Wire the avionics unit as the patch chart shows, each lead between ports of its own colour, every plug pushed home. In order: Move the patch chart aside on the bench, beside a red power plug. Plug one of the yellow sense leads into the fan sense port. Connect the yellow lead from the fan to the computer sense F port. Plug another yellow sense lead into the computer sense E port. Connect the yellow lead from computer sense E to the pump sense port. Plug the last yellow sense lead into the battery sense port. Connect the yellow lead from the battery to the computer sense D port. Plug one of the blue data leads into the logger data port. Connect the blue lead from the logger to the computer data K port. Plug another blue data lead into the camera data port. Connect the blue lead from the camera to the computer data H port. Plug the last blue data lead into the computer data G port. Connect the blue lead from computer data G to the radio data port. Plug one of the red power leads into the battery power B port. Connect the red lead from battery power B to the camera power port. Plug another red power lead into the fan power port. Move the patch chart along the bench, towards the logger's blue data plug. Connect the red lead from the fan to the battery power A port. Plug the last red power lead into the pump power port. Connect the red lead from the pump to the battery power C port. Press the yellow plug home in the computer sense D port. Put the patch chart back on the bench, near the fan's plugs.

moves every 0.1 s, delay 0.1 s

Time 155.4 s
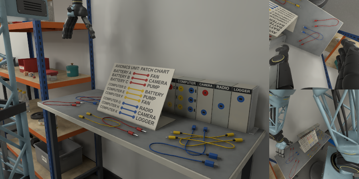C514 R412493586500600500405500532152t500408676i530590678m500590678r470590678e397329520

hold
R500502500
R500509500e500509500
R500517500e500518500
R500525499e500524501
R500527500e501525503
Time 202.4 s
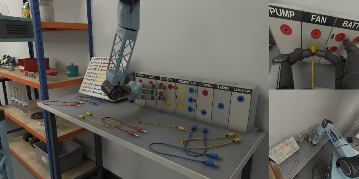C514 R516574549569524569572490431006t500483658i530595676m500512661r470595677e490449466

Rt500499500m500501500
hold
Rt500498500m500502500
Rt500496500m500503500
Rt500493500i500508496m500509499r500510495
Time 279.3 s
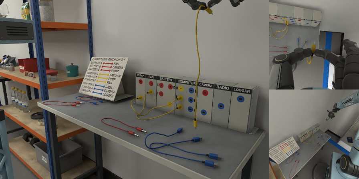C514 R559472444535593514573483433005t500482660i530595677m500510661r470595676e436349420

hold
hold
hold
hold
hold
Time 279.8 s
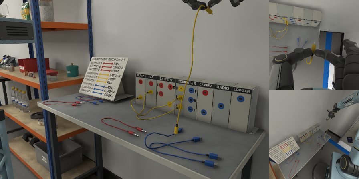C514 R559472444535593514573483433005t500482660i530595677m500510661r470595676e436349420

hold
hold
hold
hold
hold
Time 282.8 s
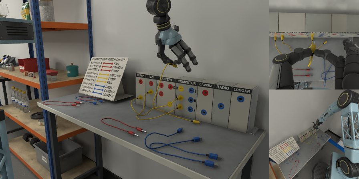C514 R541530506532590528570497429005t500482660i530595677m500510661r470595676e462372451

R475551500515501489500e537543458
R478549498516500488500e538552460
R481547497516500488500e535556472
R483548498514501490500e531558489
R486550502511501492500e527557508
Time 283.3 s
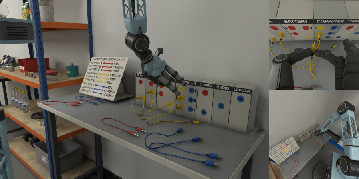C514 R530555506549573547569501428005t500482660i530595677m500510661r470595676e478393436

R495551509508501494500e524559517
R504551516506501497500t500524481i500500499m500468476e521560515
R513543521e515551514
R518533524e509538517
R519523523500500499500e505528517
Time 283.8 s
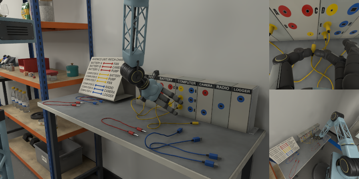C514 R531579513554565554568505427005t500482660i530594676m500510661r470595676e490422441

R517517519t500525483m500466474e503521514
R511510511e501511510
hold
hold
hold
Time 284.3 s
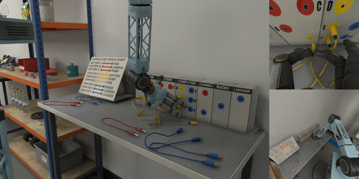C514 R537586520554564554568504427004t500482661i530595676m500510661r470595676e491431447

R499501507500498500500
R497502513500497500500
R498502513
R501501507500499500500
R503500503
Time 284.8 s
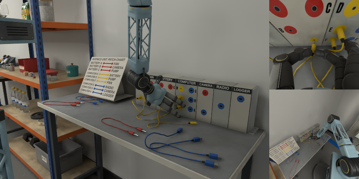C514 R536586524553564556570504429004t500483661i530595676m500510661r470595676e491432449

R503500502
R502500504
R503499504
hold
hold
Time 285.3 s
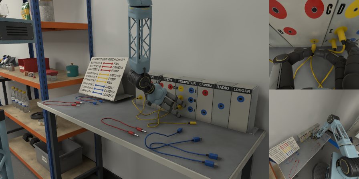C514 R537586525552565556570504429004t500482661i530595676m500510661r470595676e491432449

hold
R501499501
R499499498
R496500496t500525481m500466473
R495500495
R497500496
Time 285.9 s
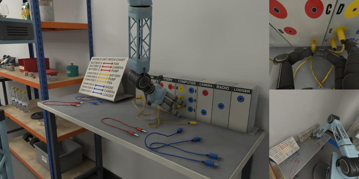C514 R537586524552564556570504429004t500482661i530595676m500510661r470595676e491432449

hold
hold
hold
R500500501500498500500
R500500502500496500500
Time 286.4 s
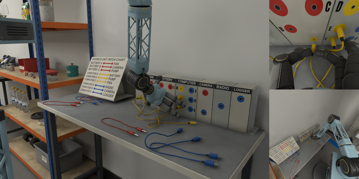C514 R536586523552564556570504429004t500482661i530595676m500510661r470595676e491432448

R502500503
R502499504
R502499505
R502499504
R503500503
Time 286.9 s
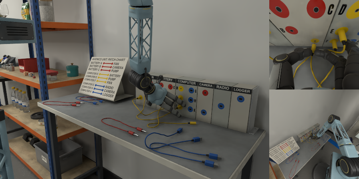C514 R537586525551564558573504432004t500482661i530595676m500510661r470595676e492432447

R502500503
R501500502
hold
hold
R502500501504500496500
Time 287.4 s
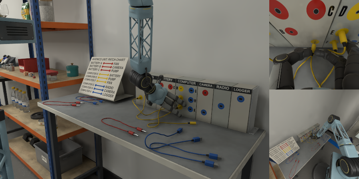C514 R537586525550564558573504431004t500482661i530595676m500510661r470595676e492432448

R502500500509500492500
R503500499512501489500
R504500499512501489500
R504500501512501489500
R505500501512501489500
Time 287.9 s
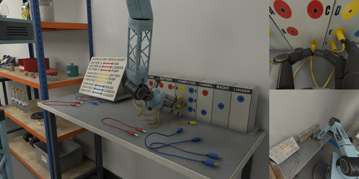C514 R538586525559547566573504432004t500482661i530595676m500510661r470595676e494443441

R505500502512501489500
R505500503511501489500
R505499504508501492500
R507499506
R509499508
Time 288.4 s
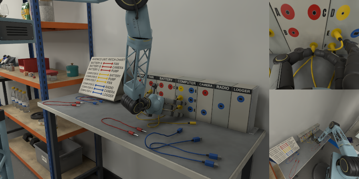C514 R538586525565527571573504432005t500482661i530595676m500510661r470595676e494458435

R510499510
R510499511
R511499511
R508499509
hold
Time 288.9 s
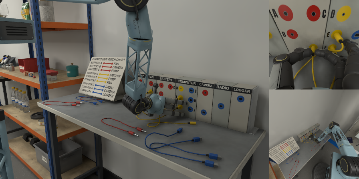C514 R540586527565526571573504431005t500483660i530595676m500512662r470595676e494459436

hold
hold
hold
hold
R503500503
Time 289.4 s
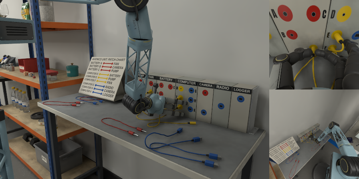C514 R540586527566526570572504431005t500484659i530595676m500512662r470595676e494459436

R500500500t500523485
Rt500517489i500507497m500473480r500508496
Rt500503496i500511495m500493492r500518490
R500500501t500494500i500517490m500507497r500522486
Rt500492500i500520487m500510498r500519486
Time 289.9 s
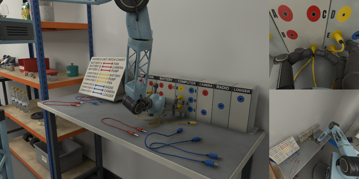C514 R540586527566526571572504431005t500484658i530604672m500512661r470607670e494460436

Rt500491500i500518487m500511499r500514489
Rt500496499m500509500r500508494
Rr500504497
R499498499499500501500i500502498
R495493494496500505500
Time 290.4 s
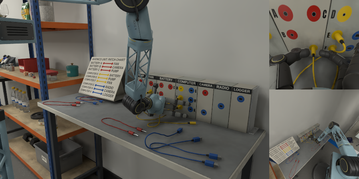C514 R540586527566526571572504431025t500476657i530624658m500524659r470625657e494460436

R491488490491500508500m500500501
R489484487488499510500m500499501
R488483487488499511500m500498501
R488483487488499512500
R488484488488499511500m500498500
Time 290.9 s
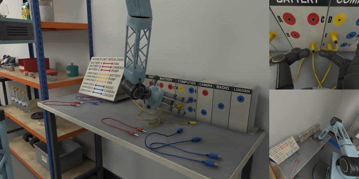C514 R535580521560546566572504431024t500476657i530624657m500523660r470625657e494441436

R492490492492499508500
R497496497496500504500
R500500499m500499500
hold
hold
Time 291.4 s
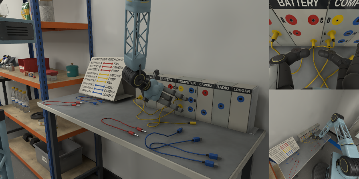C514 R533576519555557561572505431022t500476657i530624657m500522660r470625657e491427439

hold
R488495497t500496501m500504500
R474488495t500495501m500505500
R461482492t500496500
R455479491
